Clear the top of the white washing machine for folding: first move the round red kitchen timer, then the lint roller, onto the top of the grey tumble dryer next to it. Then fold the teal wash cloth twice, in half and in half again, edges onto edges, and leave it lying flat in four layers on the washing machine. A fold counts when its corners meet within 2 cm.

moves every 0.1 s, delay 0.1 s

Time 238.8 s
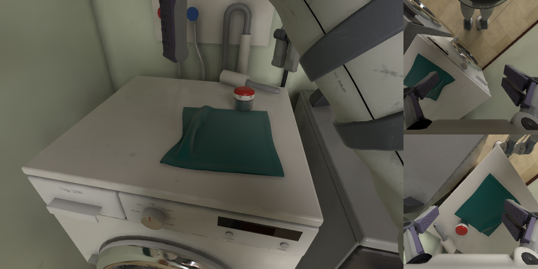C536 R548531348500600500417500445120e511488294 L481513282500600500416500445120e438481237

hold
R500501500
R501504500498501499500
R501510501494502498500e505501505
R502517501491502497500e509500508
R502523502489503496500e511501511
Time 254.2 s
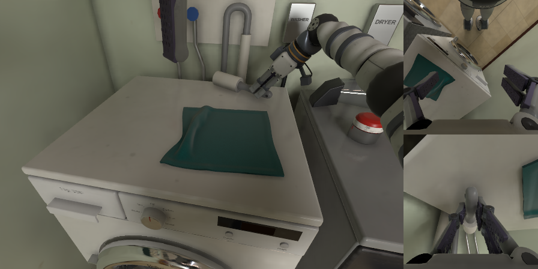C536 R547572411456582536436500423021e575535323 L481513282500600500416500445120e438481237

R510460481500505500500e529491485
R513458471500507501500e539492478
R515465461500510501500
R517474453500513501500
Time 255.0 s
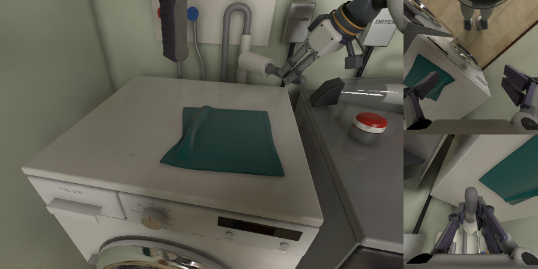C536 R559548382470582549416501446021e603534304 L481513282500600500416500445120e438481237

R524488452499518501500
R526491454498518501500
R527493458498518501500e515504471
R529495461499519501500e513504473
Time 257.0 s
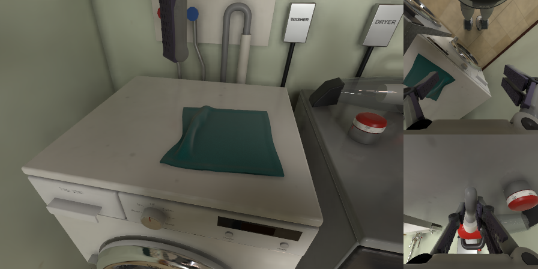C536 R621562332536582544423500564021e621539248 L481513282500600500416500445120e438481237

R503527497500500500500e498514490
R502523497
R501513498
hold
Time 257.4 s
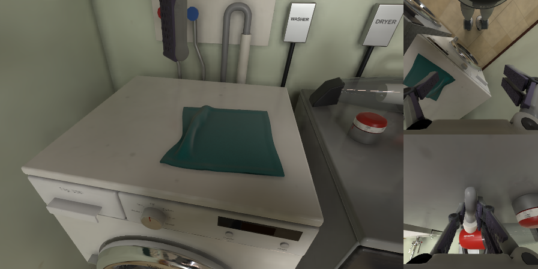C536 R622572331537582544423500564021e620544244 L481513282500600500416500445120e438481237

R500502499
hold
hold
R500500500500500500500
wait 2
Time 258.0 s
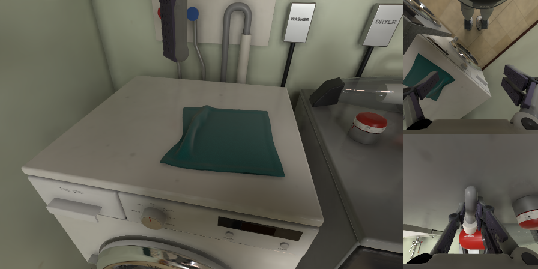C536 R622572331537581545423500564021e620544243 L481513282500600500416500445120e438481237

hold
R500500500500500500537
R500501500499500500500
R500502500
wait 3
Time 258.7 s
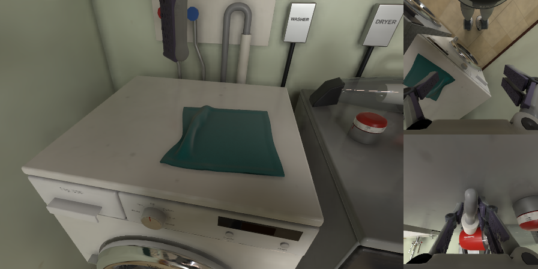C536 R622573331537582544423500564041e620544243 L481513282500600500416500445120e438481237

hold
hold
R499495499
R496482496
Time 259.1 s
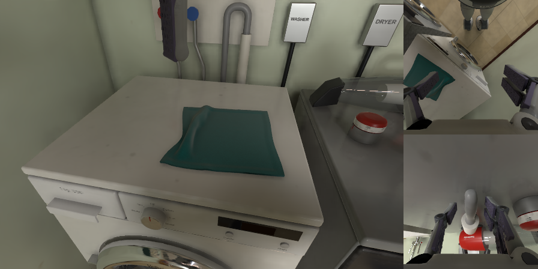C536 R622572331537582544423500564058e620544243 L481513282500600500416500445120e438481237

R489470495499500501500
R478465500498498501500
R467470510497496501500
R458484521496494501500e502479541
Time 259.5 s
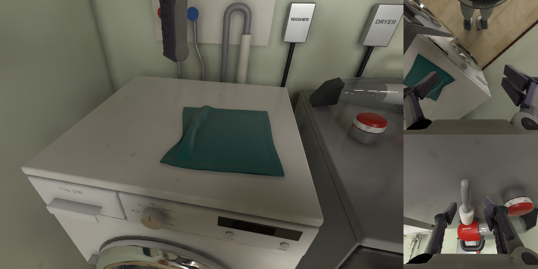C536 R616560330535583544422500562058e621541247 L481513282500600500416500445120e438481237

R452495528496493501500e499479547
R450501531496492502500
R450501532496492503500
R450501532495492502500
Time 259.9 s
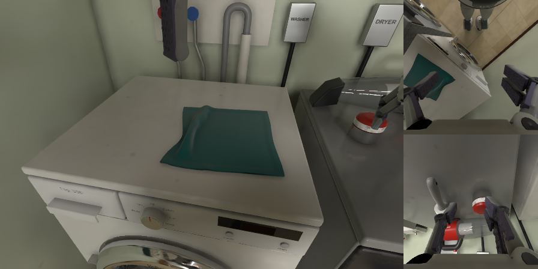C536 R597558341529586542416502554058e621534266 L481513282500600500416500445120e438481237

R449500531496491502500
R449500529496491502500
R449499528497492502500 L500502503501501500492
R448500527497492502500 L500506510503505501500
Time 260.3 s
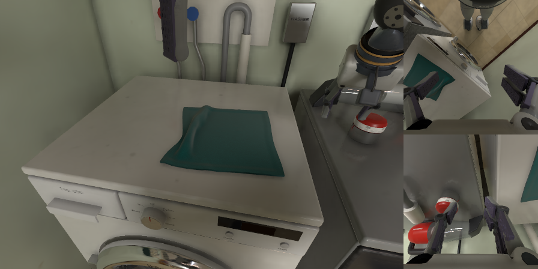C536 R576558354522589539410503544058e612534290 L481513282500600500416500445120e438481237

R447500526496491502497 L500512517506508502479
R446500524496491502500e463498540 L500518524509512502500
R446500523497491502495e463494533 L500522529511514503470
R446499522497491502500e463489528 L500524532512515503500
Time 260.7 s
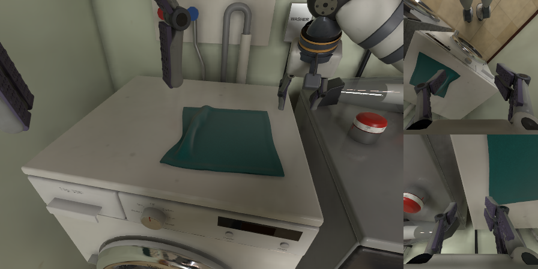C536 R554558364516592535406504533057e598535309 L481519290498599510410502457096e437483239

R446500520496491503500e464485523 L500525533512515503482
R444499518497491503500e462480520 L500529534512515503500
R444499517497491502495e461479516 L500531534512515503489
R444498516497491503500e458480514 L501533534513515503500
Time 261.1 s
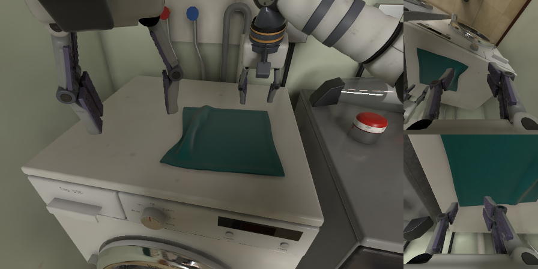C536 R531558372509595530402503521050e581529320 L481530304497597526403503477067e435487243

R445499516497492503497e453485513 L501536534513515503492
R445500517497492503500 L501539535512515502500
R445500518498492502500 L501540535512515502493
R446502518498494502500 L501540533511514502500e492523514
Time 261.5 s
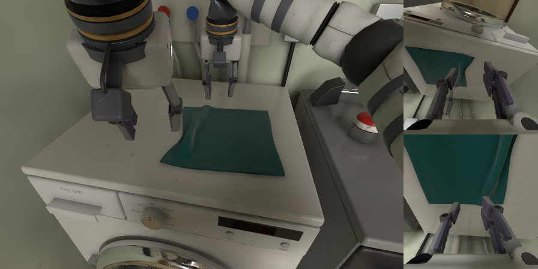C536 R508557378504597524400501510045e561522325 L481545318500591542400500499051e432494248

R452503517500496502500 L500536528510511502500e494522513
R462503515 L500528521508508502500e495518509
R475504511 L501518513505506501500e496512505
R489501507 L501507506
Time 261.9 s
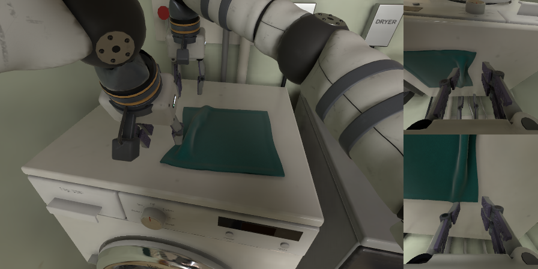C536 R490559384501598522400500505045e537520325 L482558328504586552401496513047e430503253

L500501502501501500497
L500501500
R500500501500500500500
hold
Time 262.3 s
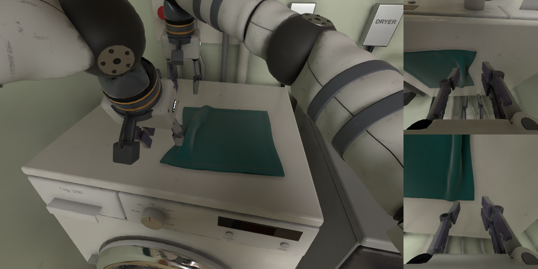C536 R488559386501597523400500505045e533520324 L482559329505585553401496515047e429505254

hold
hold
hold
R500510503 L500510504
R501521505501500500500 L500520508
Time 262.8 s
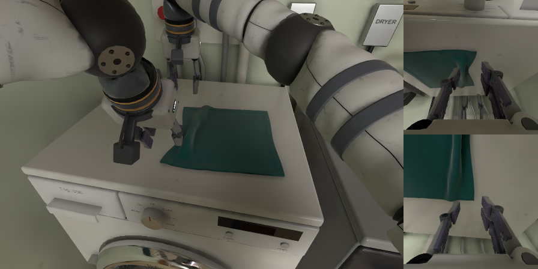C536 R488559386501597523400500505045e532520324 L482559329505585553401496515044e429504254

R501528507 L500526511500500499500
R501527507 L501525511
R500524506 L501523509501501500500
R500521505501500500500 L500519508
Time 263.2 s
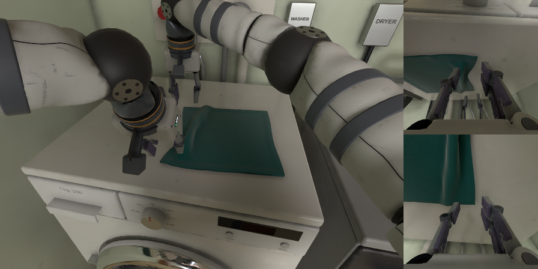C536 R489569388501597524400500505045e533525325 L482569333505585552401497515044e431509257

R500512503 L500511505e500508504
R501504502 Le499505502
hold
hold
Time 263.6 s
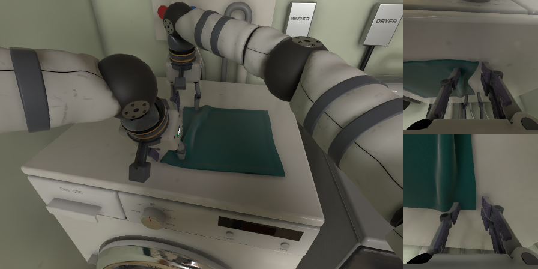C536 R489574389501597524400500505045e533527326 L482573335505585553401496516044e431512258

hold
R500501500
R500503500 L500502501
R500504501
R500504501
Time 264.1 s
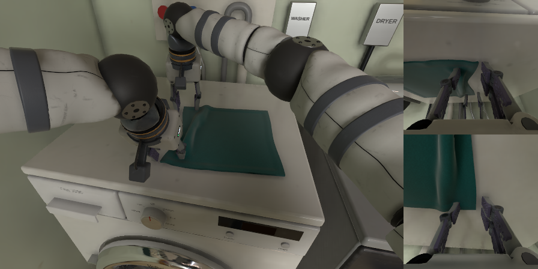C536 R489574389501597525400500505045e534527326 L482573335505585553401496516044e431512258

R500505501 L500503502
hold
R500504501500501500490 L500503502500500499492
hold
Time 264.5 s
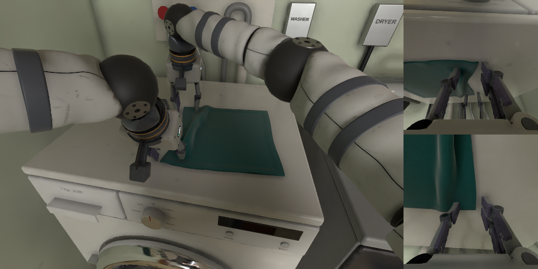C536 R489574390500597525400499505045e534528326 L482573336505585553401496515044e432512259

hold
hold
hold
L503503501
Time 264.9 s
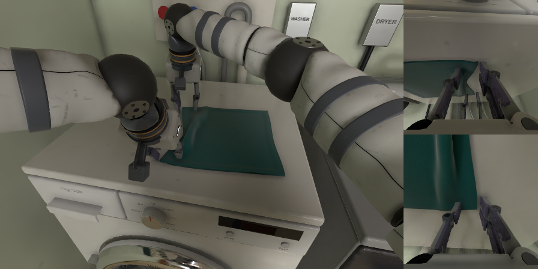C536 R489574390500597525400499505035e534528326 L481573336505585553401496515036e432512259

R503504501500500499490 L504503501500500499490
R505503501 L506503501
R506504501500500499490 L508503500500501499490
R508504501 L509503500
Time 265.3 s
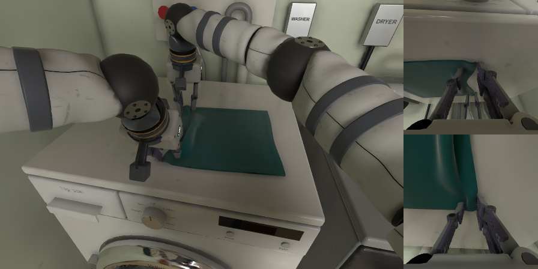C536 R489574389500597525400499505026e535527326 L482573336504584553401496515028e432512259

R507503501500500499493 L507503501500500499491
R507504501 L508503500
R506503501499500499495 L508503500
R508503501499500499495 L508503500500500498495
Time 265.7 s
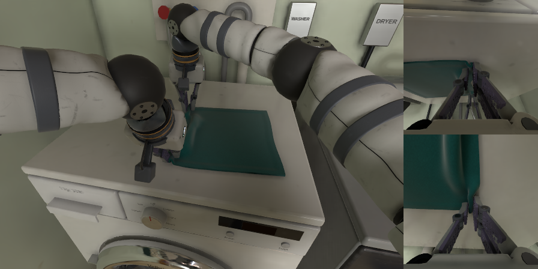C536 R491574389500597525400499505008e537527327 L484573335504584553401496515008e433512259

R506503501 L507503500
hold
hold
R502503501500500499490
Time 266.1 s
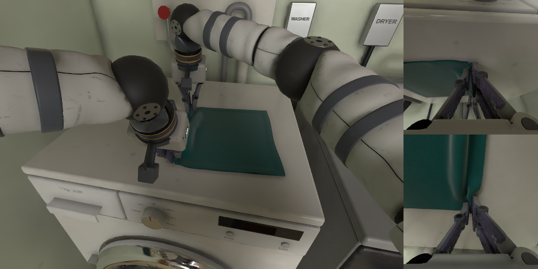C536 R492574389500597524400499505005e538527327 L485573335505584553401496515004e434512259

hold
hold
hold
hold
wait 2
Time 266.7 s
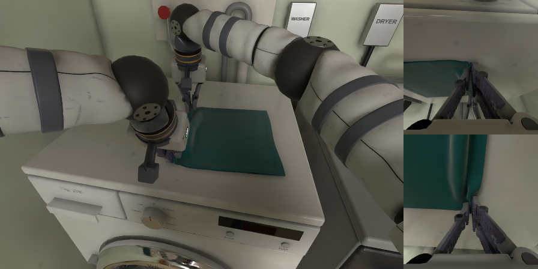C536 R492574389501597524400500505004e538527327 L485573335505584553401496515004e434512259

R508493501500500500500 L510493500
R515482500 L517484499500501499500
R521473499500501502500 L521475499501501499500
R523473498500501503500 L523474497502502497500
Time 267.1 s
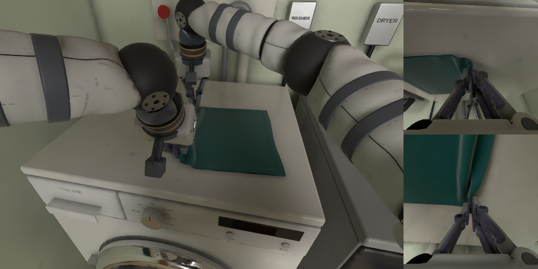C536 R495571389501597525400500505004e541526326 L488570335506584553401497516004e436510259

R525475499500501503500 L525475498503503496500
R527477499500501504500 L527477498504504495500
R529479498500502505500 L529479497505504494500e506496500
R531481498501502506500 L530482496505505493500
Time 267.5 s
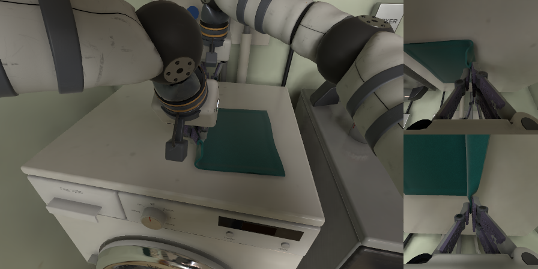C536 R506559389496597526400494506004e552521326 L500559334513581557402502520004e440506258

R532488498501502506500 L531488496506506492500
R534495498500502507500e536507494 L533495496507507491500
R534504498500503507500e538513492 L533504496507507491500
R533512499500503507500e537514490 L532512496506506491500
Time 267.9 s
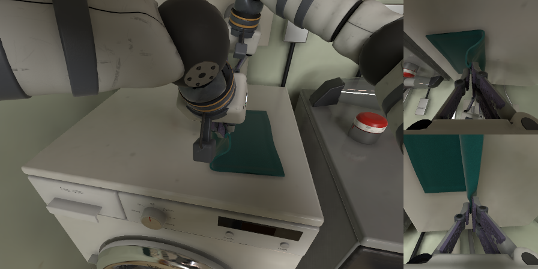C536 R520555388488595527402485509004e566521324 L513555332526574562405510529003e442506259

R528517499500502506500e531516490 L527517497505505492500
R523515499500501505500e526512490 L522515497505504494500
R514511499 L513511498
hold
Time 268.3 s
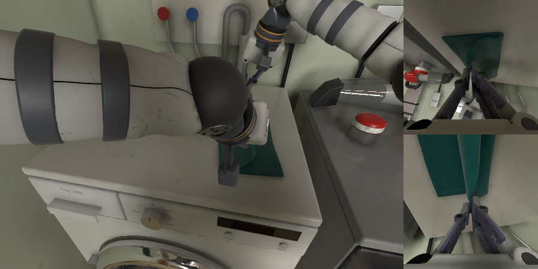C536 R530562388481594529403477512004e579528321 L523562331537566565408516535003e444510261

L500501500
hold
hold
hold
hold
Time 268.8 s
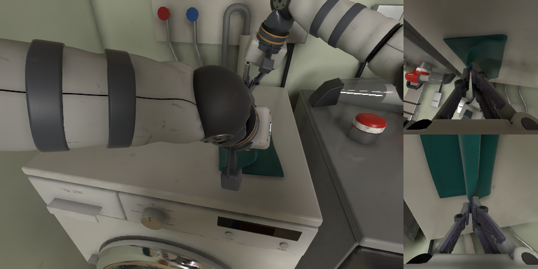C536 R531562388482594528403478512004e581528320 L524562331537566565408517536003e444510261

L500500500500501499500
Le495511504
Le492522506
Le492528508
R501500500 L500500500e493529507
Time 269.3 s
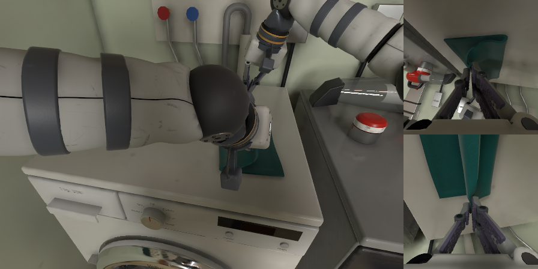C536 R531562387482594528403478512004e581528320 L524562331538566565408517536003e443514262

R507505500500501501500 L507505499e503524507
R516513499500501502500 L516512498501500499500e510518506
R520516500 L521514498e515511505
R519518499 L520513498501501499500
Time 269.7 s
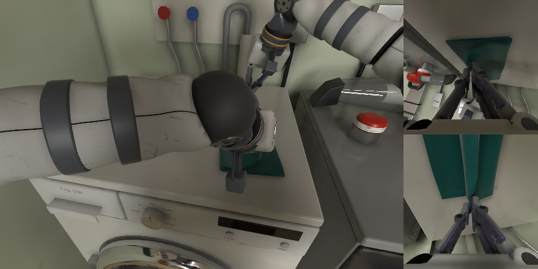C536 R534564387481594529404477512004e584529319 L527564331538566565409518536003e443524265

R515517500500500501500 L515510499
R512516500501500500540 L512508499501501499540
R508511500500500500540 L508506499500500500540
R503505499500500500540 L503503499500500500540
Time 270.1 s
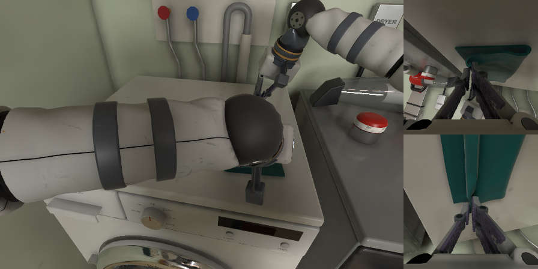C536 R541571387480594529404476512004e589532316 L533568330540564565409518538003e448526266

R500501500500500500540 L500500499500500500540
R500500500500500500540 L499500500500500500540
R500500500500500500539 L500500500500500500527
hold
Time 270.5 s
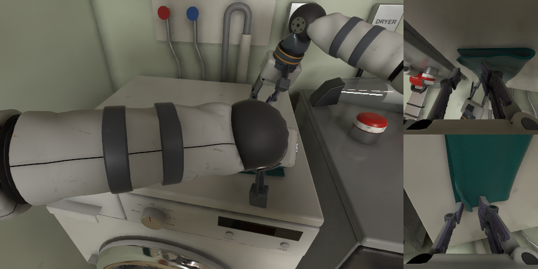C536 R541572387480594529404476512045e589532315 L534569330539565565409518537043e449527267

hold
hold
hold
hold
R501495500 L499495498
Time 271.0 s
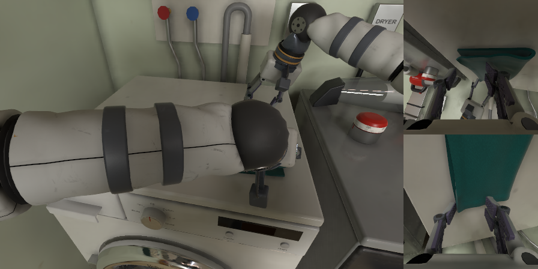C536 R541572387480594529404476512060e590532315 L534569330539565565409518537060e449526267

R503487499 L498488494
R504481499 L498481490
R505479498 L498479488
R505479499 L497479489
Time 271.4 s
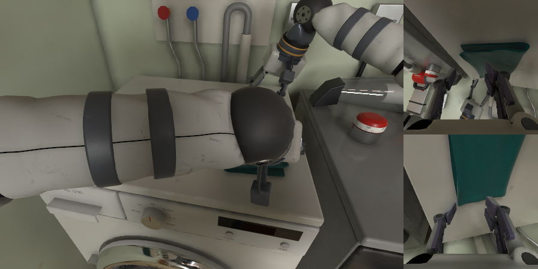C536 R543567387480594529404476512060e590531315 L534563327539564565409518537060e448524266

R505480499 L498480489e494492497
R503486499 L498486492e495496498
Le498497499
L500499500
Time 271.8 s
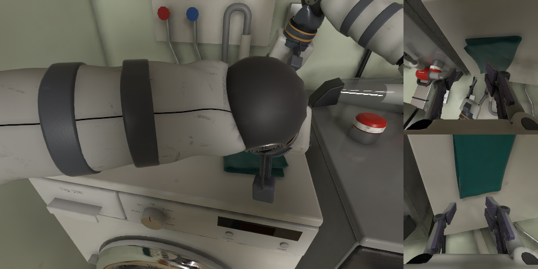C536 R544560386480594529404476512060e589529315 L532557323539565565409518537060e445520265

hold
hold
R496499492499494498500 L490496495498498501503
R492498484498488495497 L478492489495495502509
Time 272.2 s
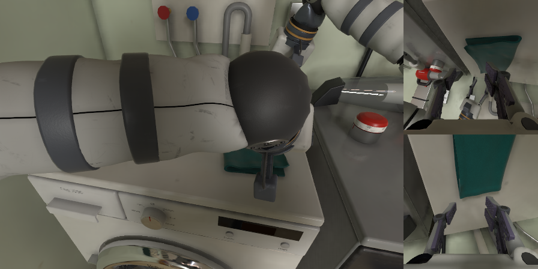C536 R544559386480594529404476511060e589529315 L532556323539565565409518537060e446519264

R489497477498482492500 L464487483492491503500
R486496472497478490495 L454485479490489504516e475482488
R486496469496476490500 L448483476488487505500e472483486
R486497468495475489500e497494501 L445484475488487506506e473483483
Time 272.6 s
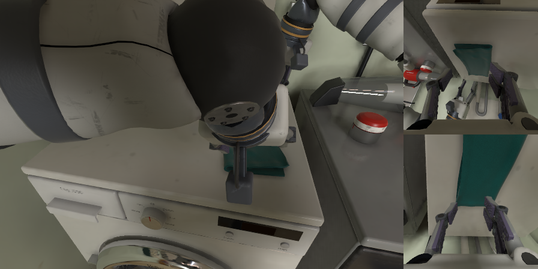C536 R539558376484596521402487486055e589528315 L517551316528573562404517523076e438513261

R488498468495475489500e493498504 L445486474488487506500e473482481
R488499468495474489497 L444488474488487506505e472486480
R488498468495474489500 L443487474488488506500e474487479
R489500467496475489500 L443490473488488506506e473489477
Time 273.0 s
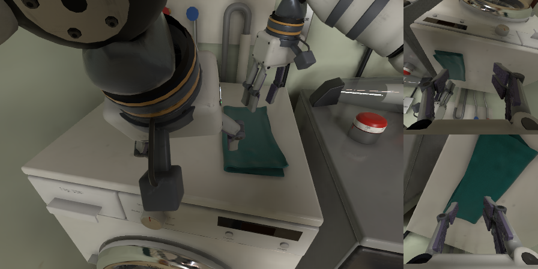C536 R534557363493599512412500452052e586527316 L494545305512584554401513503088e425507253

R491501467496475489500e494490501 L443492473488488505500e474493477
R492500467495474489500e494484500 L443493473488488505504e474495476
R492500468495475489500e493483499 L448494475490489505500e477497478
R493501468495475489500e493483499 L456495478491491505500e482496480
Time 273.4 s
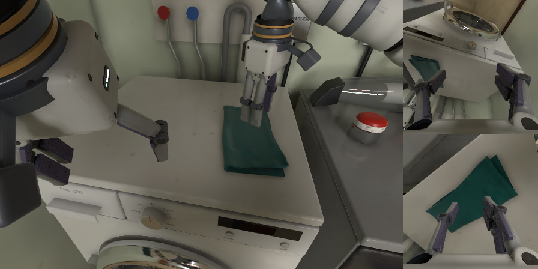C536 R531557351504600507432508427052e584523317 L474542295501590543401507488099e413504243

R494502468495475489500e493483499 L468497485493493504500e488498486
R495502468495475489500e492486500 L479498490495495503500
R496503469496476490500e492488500 L489500495
R496503472496478491500e492486499
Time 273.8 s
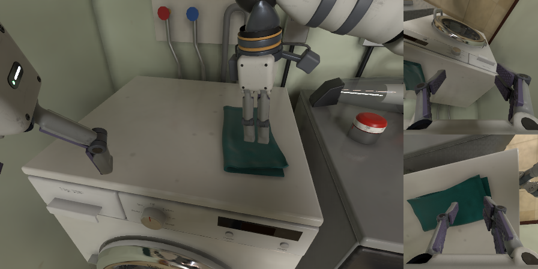C536 R528558337519598506468512406052e581516317 L460540288493594534403501478099e407504237

R497502479496484493500
R498502486497489495500 L500500500
R499501493
hold
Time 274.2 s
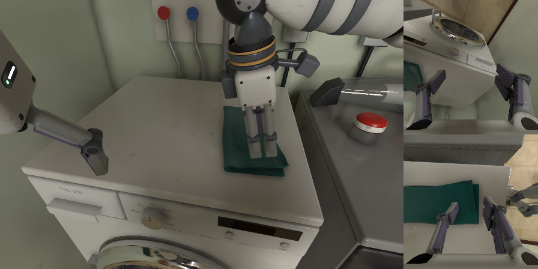C536 R527559329527596508489511401052e578512317 L459540288492594533403500477099e407504236

R500500499499500500500
hold
hold
R500510500
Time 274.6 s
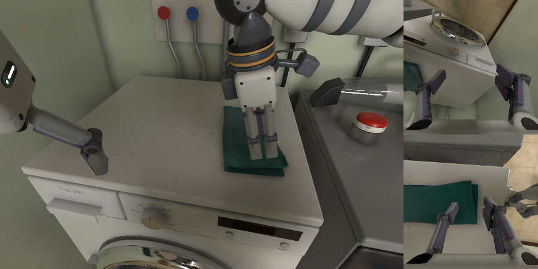C536 R527559328527596507490510401052e578512317 L459540288492594533403500477099e407504236

R501521500500501500500
R502528500 L500500500
R502528501500501500500
R501525500500502501500
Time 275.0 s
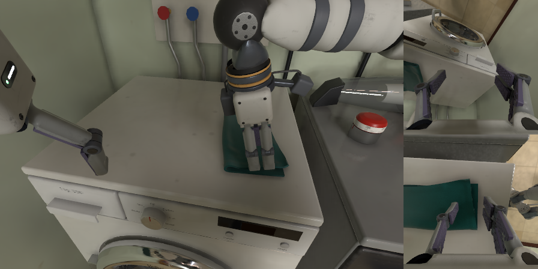C536 R527568329527596507489510401052e579515317 L459540288492594533403500477099e407504236

R501521500
R501512500
hold
hold
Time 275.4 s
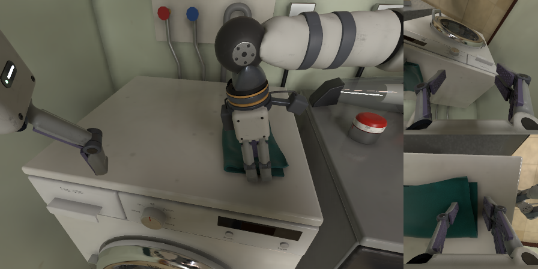C536 R528574329526596506487510401052e580517318 L459540288492594533403500477099e407504237

R500503501
hold
R500503501501500499500
hold
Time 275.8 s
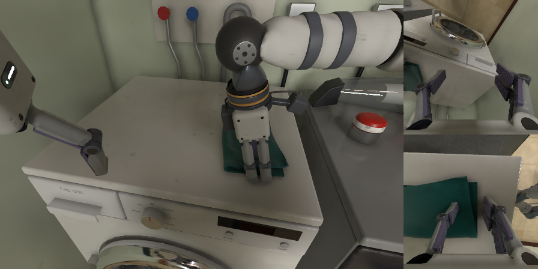C536 R528574329526596506487509401052e580518318 L459540288492594533403500477099e407504237

R500502501501500499489
hold
hold
hold
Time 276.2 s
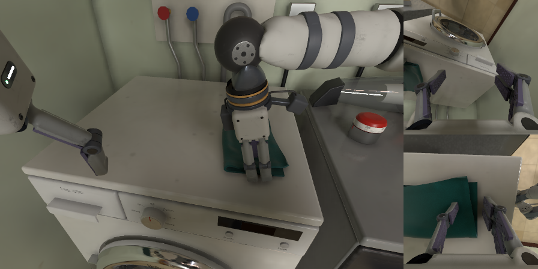C536 R528574328527596505487509401050e579517318 L459540288492594533403500477099e407504237

hold
hold
R500502503501500500490
R501502505
